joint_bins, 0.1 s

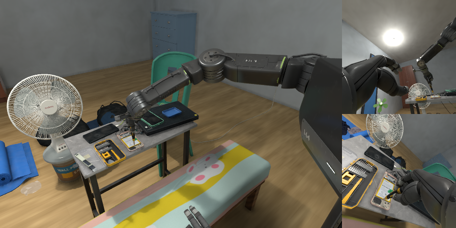R joints 90 26 -117 59 62 -72 102, 673 -295 99, 1 -5 -100, 54 -84 5, 6, tips 12 30 104, 20 48 105, 4 49 105, -8 36 46, -19 35 42. L joints -8 42 -38 109 26 38 25, 399 83 109, 53 -82 -19, -42 -7 -90, 41, tips 12 -13 105, 20 -66 106, 5 -66 105, -8 -34 55, -18 -33 50. Torso joints 553. Camera 416 414 602, 11 -86 -50, -99 -13 0

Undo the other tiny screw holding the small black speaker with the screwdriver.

130 137 127 138 124 145 111 0 128 129 128 128 128 128 128 128 128 128 128 128 128 128 128 128 128 128 128 128 128 128 129 128 128 128 128 128 128 128 128 128 128 128 128 128 128 128 128
